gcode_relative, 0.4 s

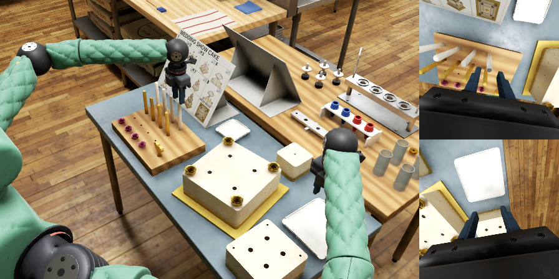R 701 -587 232, 1 0 -100, -35 -94 -1, 49. L 882 87 203, 0 0 -100, -35 -94 0, 36. Base. Camera -151 -743 1151, 63 41 -66, 56 -83 1

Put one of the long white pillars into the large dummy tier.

T2 G91 G1 X0.6 Y0.1 Z-30.0
